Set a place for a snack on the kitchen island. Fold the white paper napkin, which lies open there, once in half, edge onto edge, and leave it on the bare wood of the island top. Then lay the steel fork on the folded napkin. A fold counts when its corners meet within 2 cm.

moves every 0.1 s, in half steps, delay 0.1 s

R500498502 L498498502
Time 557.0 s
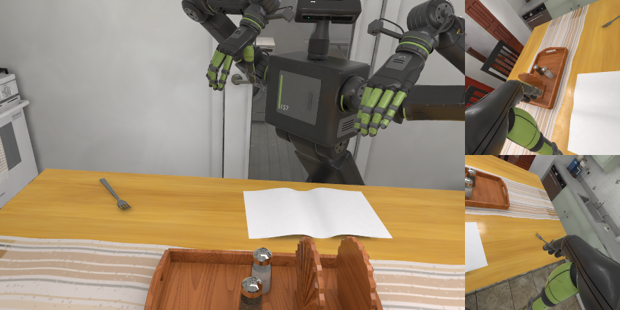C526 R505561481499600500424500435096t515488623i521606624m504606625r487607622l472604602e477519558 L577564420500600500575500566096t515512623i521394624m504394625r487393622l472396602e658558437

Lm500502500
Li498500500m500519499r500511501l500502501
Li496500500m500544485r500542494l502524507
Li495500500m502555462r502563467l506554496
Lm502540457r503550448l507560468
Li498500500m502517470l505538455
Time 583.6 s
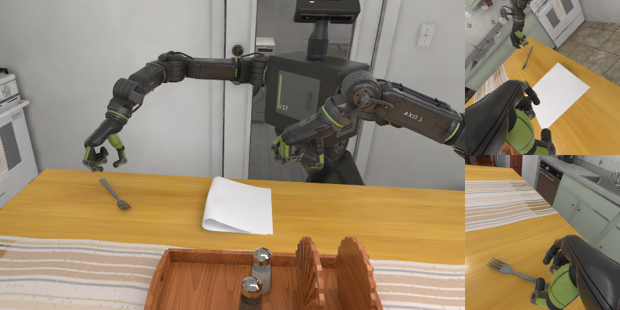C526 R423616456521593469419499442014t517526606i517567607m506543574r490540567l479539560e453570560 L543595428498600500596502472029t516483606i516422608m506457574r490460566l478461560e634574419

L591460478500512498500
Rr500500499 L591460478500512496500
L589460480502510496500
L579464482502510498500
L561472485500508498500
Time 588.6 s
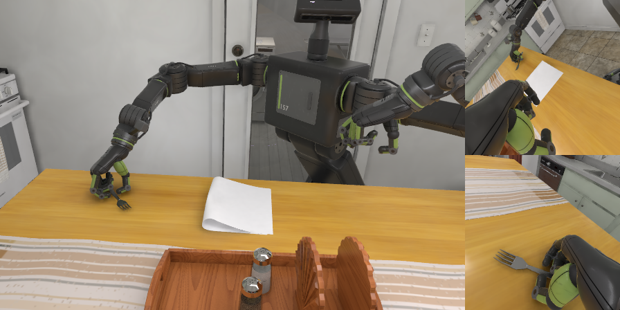C526 R427632449521593469418499443005t517532604i518561606m506543571r490540562l479540556e454577553 L575582421500600501591500459029t516483606i516422608m506457574r490460566l478461560e654572432

Rt500502500i500498500m500500497r500500497l500500498
Rt500503500i500497500m500500497r500501497l500500498
Rt500504500i500496500m500500497l500501498
Rt500504500i500496500m500500497r500501498l500501498
Rt500504500m500500497
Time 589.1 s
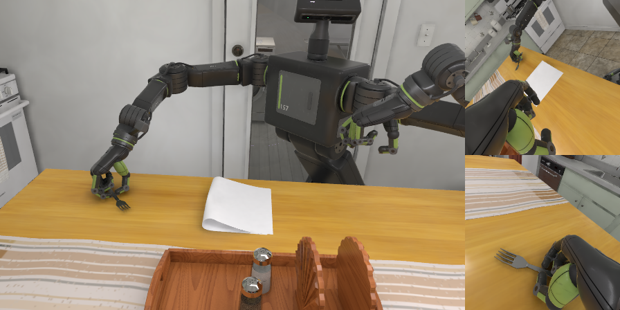C526 R427632449521593468418499443000t518536604i519558606m506544566r490541558l479540553e454578553 L575582421500600501591500459029t516483606i516422608m506457574r490460566l478461560e654572432

R500502502t500504499i500497499m500501498r499501498l500501498
R500504502i501496499
Rt500504498m500501499r500501499l500501499
Ri501495498r500502499
Rt500505498
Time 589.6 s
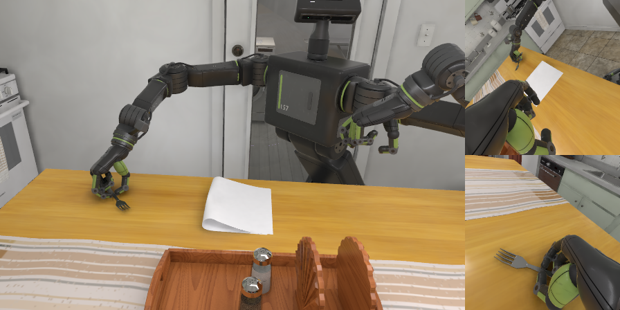C526 R426632449521593468418499443000t518537605i519557607m506545563r490542556l478542551e454578553 L575582421500600501591500459029t516483606i516422608m506457574r490460566l478461560e654572432

R502506502
hold
hold
R502500502
R502496502
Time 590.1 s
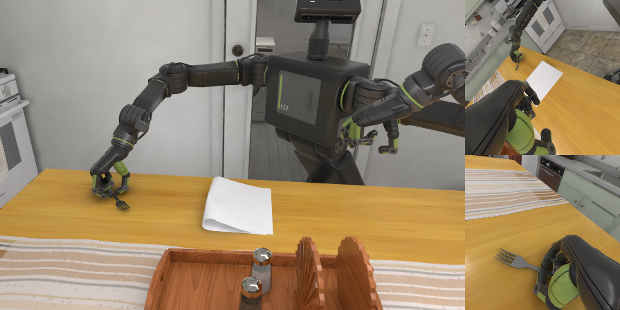C526 R426632449521593468418499443000t518537605i519557607m506545563r490543555l478542551e454578553 L575582421500600501591500459029t516483606i516422608m506457574r490460566l478461560e654572431

R502488502
R502478502t500504499i500496499
R500470504t500502499i500498499r500500501
R500470504i500499499m500500502r500499502l501499502
R498478504t500501499m500500503r500499502
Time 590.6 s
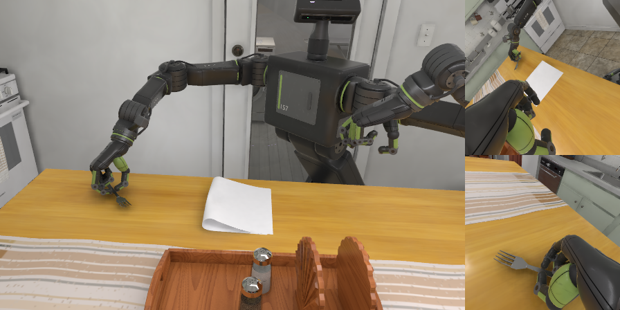C526 R427628449521593469418499443000t518537605i519557607m506545563r490543556l478542551e454576553 L575582420500600501591500459029t516483606i516422608m506457574r490460566l478461560e654572432

Rt500502499i500498499m500499503r500499502l501499502
R500498502t500502500
Rm500500501r500500501l500500501
Rm500500501
Rr500500501
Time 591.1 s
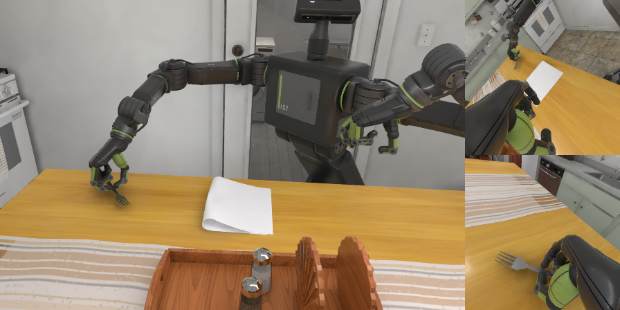C526 R427626449521593469418499443000t518537606i518557607m506544566r490542559l479541553e454575553 L575582420500600501591500459029t516483606i516422608m506457574r490460566l478461560e654572432

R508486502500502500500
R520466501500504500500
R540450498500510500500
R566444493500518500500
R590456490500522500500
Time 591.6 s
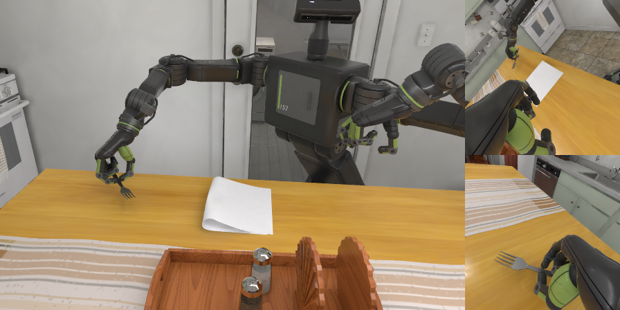C526 R433619448519593467415499448000t517537606i518557607m506544567r490542559l478541554e454571554 L575582421500600501591500459029t516483606i516422608m506457574r490460566l478461560e654572432

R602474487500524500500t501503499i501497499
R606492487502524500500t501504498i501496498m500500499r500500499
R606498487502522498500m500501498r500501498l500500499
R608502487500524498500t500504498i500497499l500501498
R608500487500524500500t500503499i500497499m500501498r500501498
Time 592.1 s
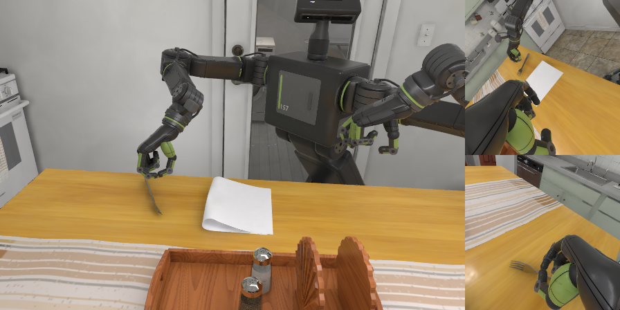C526 R460615444512593464405499467000t518540604i519554606m506544565r490542558l478541553e458564545 L575582420500600501591500459029t516483606i516422608m506457574r490460566l478461560e654572432

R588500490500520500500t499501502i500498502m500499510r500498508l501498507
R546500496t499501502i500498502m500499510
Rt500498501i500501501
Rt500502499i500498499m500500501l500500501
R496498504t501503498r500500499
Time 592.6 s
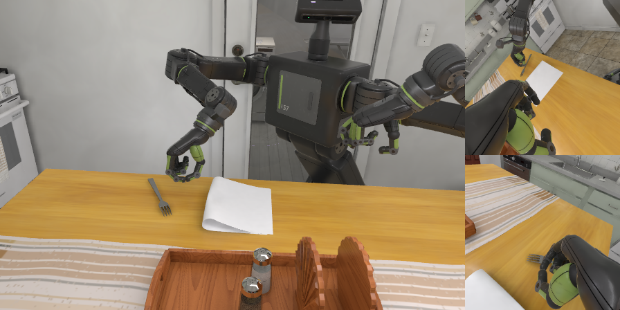C526 R474615441507593463402499478000t518540606i519554608m506544574r490540566l479539559e463563535 L575582420500600501591500459029t516483606i516422608m506457574r490460566l478461560e654572431

R490500506500496500500t500498500i500502500r500500499
R480502509500490500500t500490502i499511500m500500501r500500501
R469506513500486500500t499486500i498514500l500500501
R459510518500484500500t499488500i498512500
R451512518500480500500t500493500i499506500
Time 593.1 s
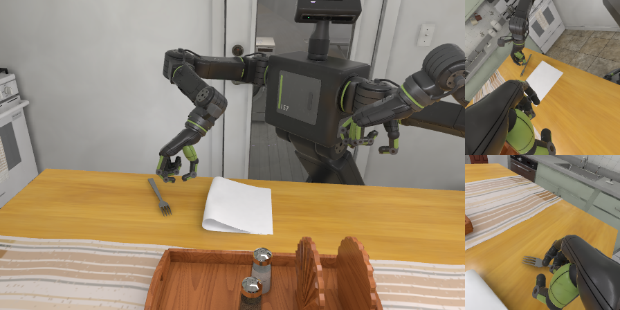C526 R469616443510593464404499471009t517530606i518565608m507543574r490540566l479539559e461564539 L575582420500600501591500459029t516483606i516422608m506457574r490460566l478461560e654572431

R447512518500480500500
R449518520498486500500t500499500
R457526518498492500500
R471530513500496500500
R484530509500498500500
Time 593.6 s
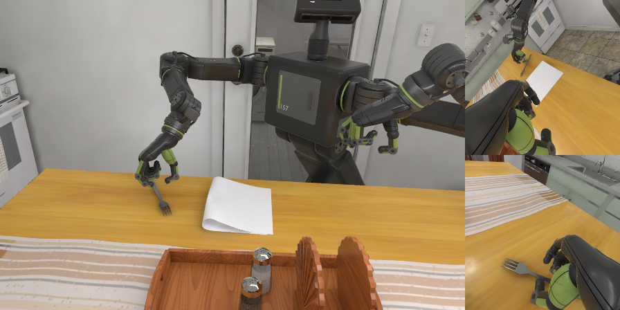C526 R456622448515593465409499459015t517526606i517568608m507543574r490540566l479539560e456568549 L575582421500600501591500459029t516483606i516422608m506457574r490460566l478461560e654572432

R494526504
R498518502
R500508502
hold
hold
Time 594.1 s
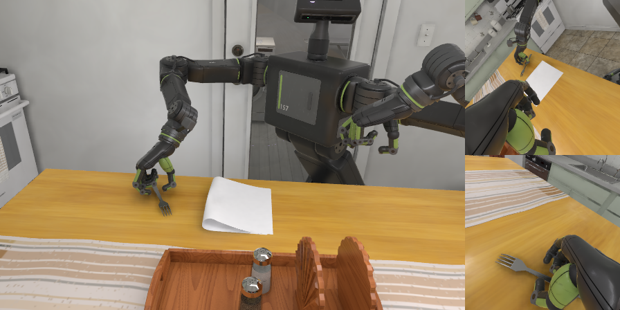C526 R455628448515593466409499458015t517526606i517568608m507543574r490540566l479539560e455571550 L575582420500600501591500459029t516483606i516422608m506457574r490460566l478461560e654572432

hold
R500500504
R500506504
R500510504
R500510502
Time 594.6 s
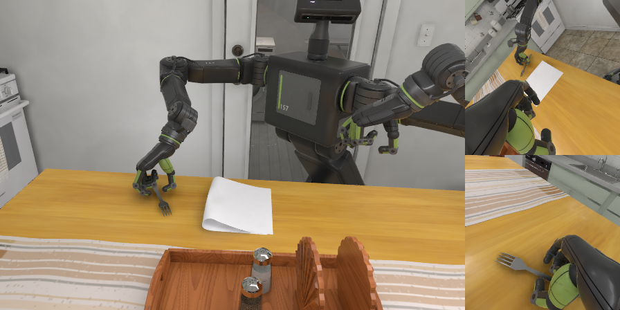C526 R455629448515593466409499458015t517526606i517568608m507543574r490540566l479539560e455572550 L575582421500600501591500459029t516483606i516422608m506457574r490460566l478461560e654572432

R500508502
R500508502
R500508502
R500510502
R500512504
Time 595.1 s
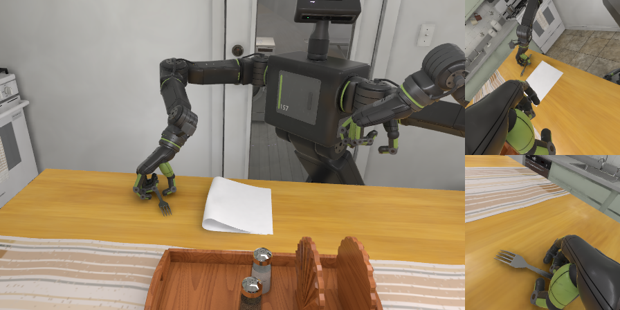C526 R455631448515593465409499458015t517526606i517568608m507543574r490540566l479539560e455573550 L575582421500600501591500459029t516483606i516422608m506457574r490460566l478461560e654572432

R500498502
hold
hold
R500498504
hold
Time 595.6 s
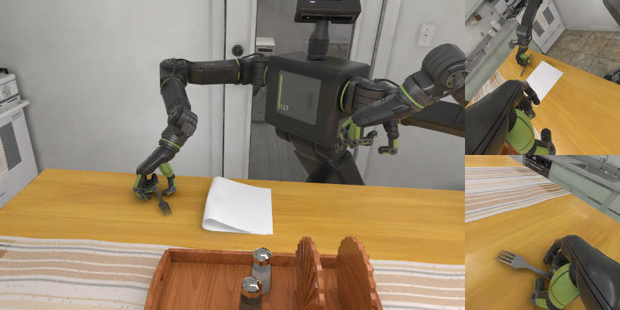C526 R455631448515593466409499458015t517526606i517568608m507543574r490540566l479539560e455573550 L575582420500600501591500459029t516483606i516422608m506457574r490460566l478461560e654572431

hold
Rt500501500i500499500
R496498500t500503499i500497499m500500499r500500498l500500499
R494498500t500505499i501495499m500500497r500500497l501500497
Rt501506498i501494498
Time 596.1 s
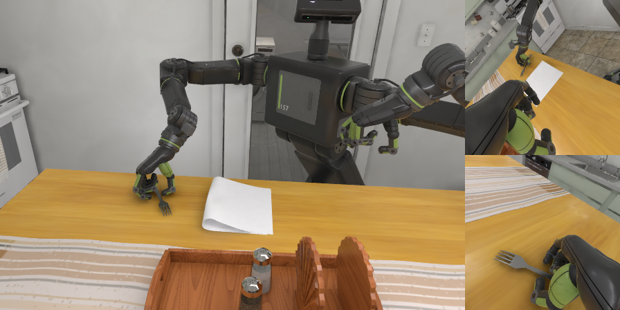C526 R454631448515593466409499458012t517527606i517567607m507543574r490541565l478539559e455573550 L575582421500600501591500459029t516483606i516422608m506457574r490460566l478461560e654572432

Rt501505499m500500497r500500497l501501497
Rt500504499i500497499m500500497r500500497l501500497
Rt500503500i500497500m500500497r500500497l500500498
Rt500500502i500498502m500500504r500500504l500499504
Rt500501502i500498502
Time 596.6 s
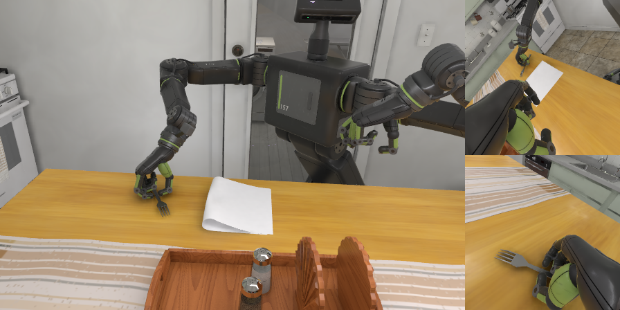C526 R454631448515593466409499458002t518534604i518560606m507543569r490540561l479539555e455573550 L575582421500600501591500459029t516483606i516422608m506457574r490460566l478461560e654572432

R500498502t500502502i500497502l500500504
Rt500503500i501496500
Rt500503500i501495500
Rt500499499i500499499
R500500502t500501498i500498498m500500499r500500499l500500499
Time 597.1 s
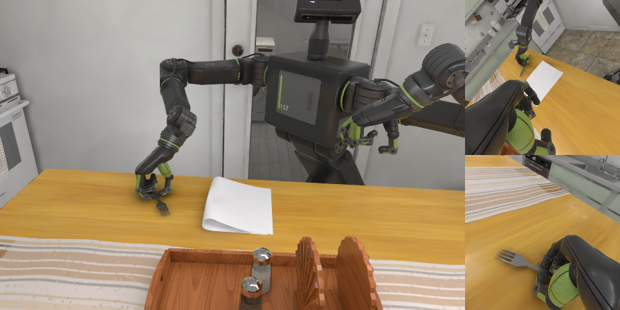C526 R454631448515593466409499458000t518536607i519557608m507543574r490540566l479539560e455573550 L575582421500600501591500459029t516483606i516422608m506457574r490460566l478461560e654572432

R502502500t500504497i500496497m500500497r500500497l500500497
R502502500t501506497i501495497l501500497
R502504502i501496498m500500497r500500497
R502504502i501495499m500500497r500500497l501501497
Rt500505499m500500497
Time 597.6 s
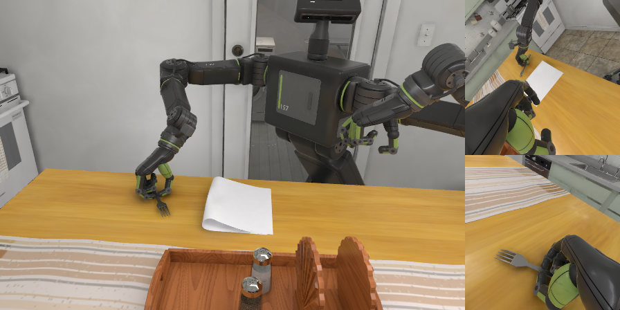C526 R454632447515593465409499458000t518536605i519556607m507543570r490540562l479539557e455574549 L575582421500600501591500459029t516483606i516422608m506457574r490460566l478461560e654572432

Rm500500497r500500497l500500498
Rm500500497r499500497l500500498
hold
R502506502m500500497r500501498l500501498
hold
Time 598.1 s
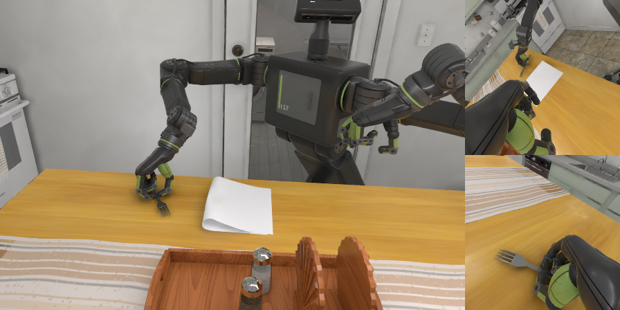C526 R454632447515593465409499458000t518536605i519555607m507543566r490540558l479540553e456574549 L575582421500600501591500459029t516483606i516422608m506457574r490460566l478461560e654572431

hold
R502500502m500501499r499501499l500501499
R502496502
R502488502
R502480502i501495497m500501499r500501499
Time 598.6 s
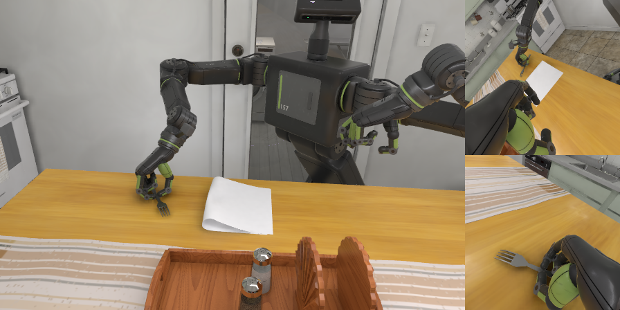C526 R454631447515593466409499458000t518536606i519556608m507544563r490542557l478541551e456574549 L575582420500600501591500459029t516483606i516422608m506457574r490460566l478461560e654572431

R500472502t501506497i501494496
R500472504
R500480504t501506497i500496498
R500490502t500504498i500498500m500500501
Rt500503499i500499501m500499502r500500501l500500501
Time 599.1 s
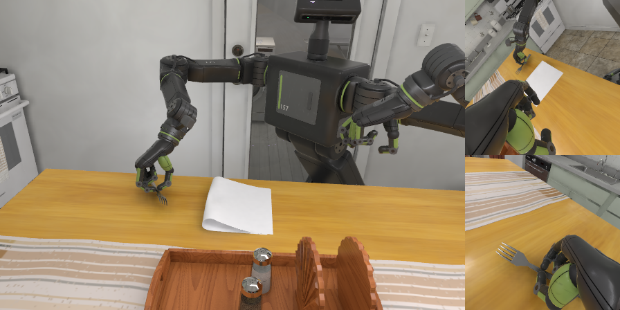C526 R454626447515593466409499458000t518536606i519554606m507545562r490542556l478541551e455571550 L575582421500600501591500459029t516483606i516422608m506457574r490460566l478461560e654572432

Rm500499503r500500502l500500502
R500496504t501503498l501499502
R506488504m500500502r500499502
R516478501500504500500
R528468497502508500500
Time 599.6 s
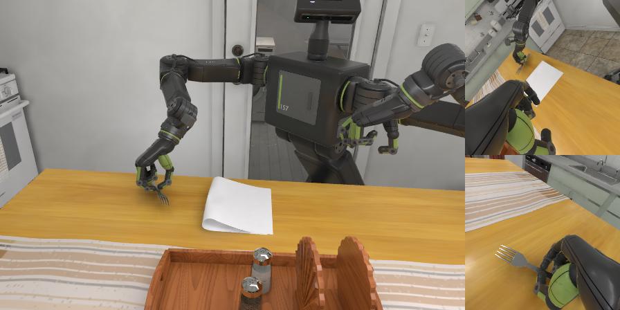C526 R455625447515593466409499459000t518537607i519555608m507544566r490542559l479541553e455570550 L575582421500600501591500459029t516483606i516422608m506457574r490460566l478461560e654572432

R542464494504512500500
R556466493504514502500
R566474491506516502500
R572484491506518502500
R574494491506518500500
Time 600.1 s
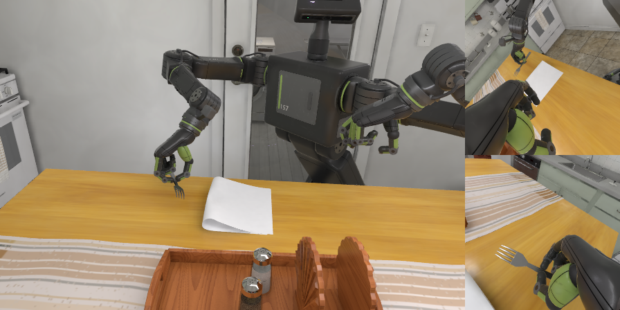C526 R469617445510594467404500471000t518536607i519555608m507544566r490541559l479540553e459565541 L575582420500600501591500459029t516483606i516422608m506457574r490460566l478461560e654572432

R576498491506518500500
R574500491506518502500t500504498
R576500489506518502500
R576500489506518500500
R574498491506518500500e551520442
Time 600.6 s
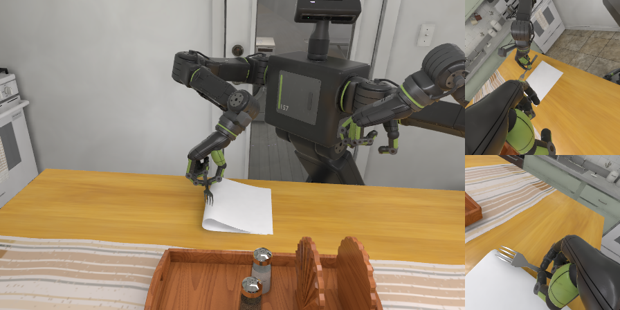C526 R488617441504596471401500487000t518537607i519555608m507544566r490541559l479540553e470563525 L575582420500600501591500459029t516483606i516422608m506457574r490460566l478461560e654572431

R570500491504518502500e553528444
R564504491504516502500
R558508493504514500500
R548518496504510500500
R536526496502506500500
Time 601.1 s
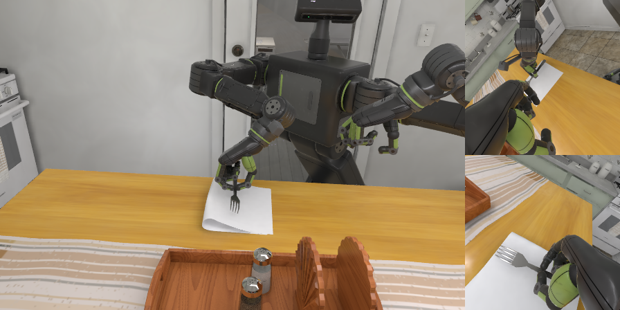C526 R506619438499597475400500502000t518537607i519555608m507544566r490541559l479540553e484567511 L575582420500600501591500459029t516483606i516422608m506457574r490460566l478461560e654571432

R520530499500504500500
R510530502
R504526502
R502518502
R502508504
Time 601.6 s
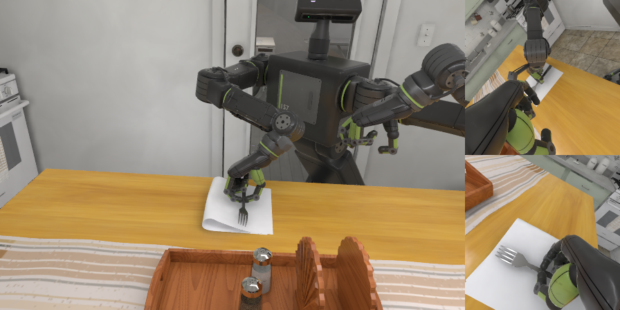C526 R510627437498597476400499505000t518537607i519555608m507544566r490541559l479540553e489571507 L575582421500600501591500459029t516483606i516422608m506457574r490460566l478461560e654571431

R500502504
hold
hold
R500500498t501505497i500497499
R500504496t502508495i501494497
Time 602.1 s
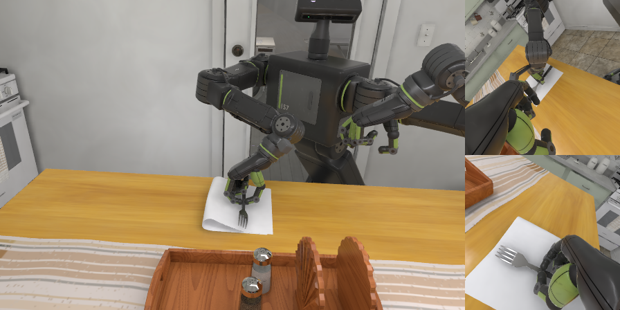C526 R510628437498597475400499505000t518537607i519555608m507544566r490541559l479540553e489572507 L575582421500600501591500459029t516483606i516422608m506457574r490460566l478461560e654571432

R502506498t502512493i502491495m500500499r500501499l500501499e506516496
R500506500t501509495i501493496e502520498
R500502502t500503498i500498499r500500499l500500499
Rt499499500i499502501m500500501r500499501l500499501
Rt500497500i500504501m500500501
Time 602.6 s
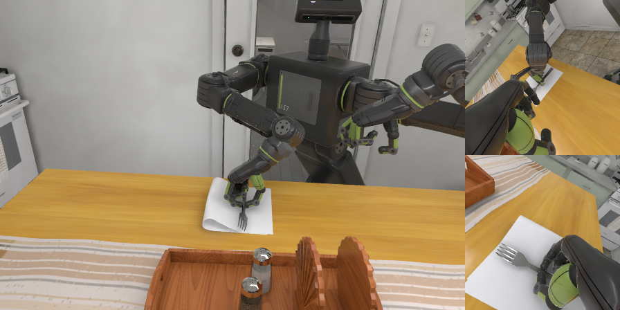C526 R510630436498597476400499505000t518536607i519554607m507544565r490542558l478541552e490575507 L575582421500600501591500459029t516483606i516422608m506457574r490460566l478461560e654572431

Rt500494500i499506500
Rt500492501i499510500m500500502r500500502l501499502
Rt500495500m500499505r500498503l501499504
Rm499500506r500498503
Rt500498499i500503500m499500505r500499503l500500503
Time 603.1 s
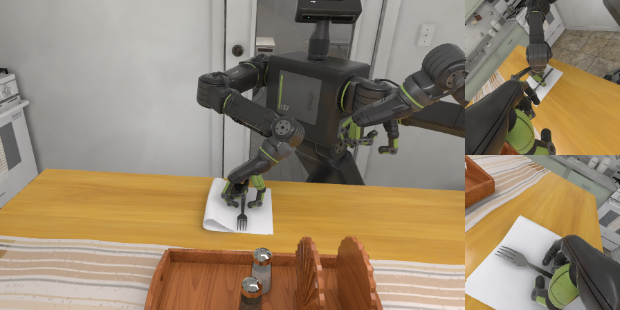C526 R510630436498597476400499505010t518529607i518565608m507543570r490540562l479539556e490575507 L575582420500600501591500459029t516483606i516422608m506457574r490460566l478461560e654572431

R500492504m500500503
R500486504t499497500i499502500m500500502r500500502l500500502
R498472502r500500502
R496456502
R490436504r500501501
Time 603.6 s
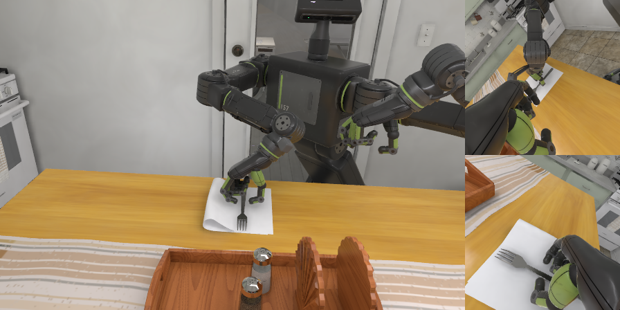C526 R510626436498597476400499505015t517526606i517568608m506544574r490539565l479539559e489573507 L575582420500600501591500459029t516483606i516422608m506457574r490460566l478461560e654572431

R482422509
R465420514e481448519
R449426516e475442527
R435436519e468448536
R427446521e464466538
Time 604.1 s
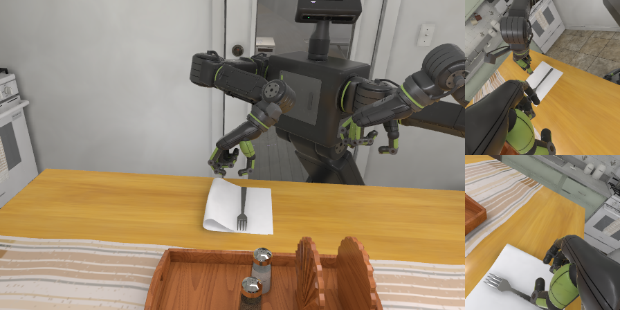C526 R501607439498597475400500505015t517526607i517568608m506544574r490540566l479539559e485561512 L575582421500600501591500459029t516483606i516422608m506457574r490460566l478461560e654572431

R429454521
R435462519e472472535
R449470514e483466529
R464478512e491474520
R484488507
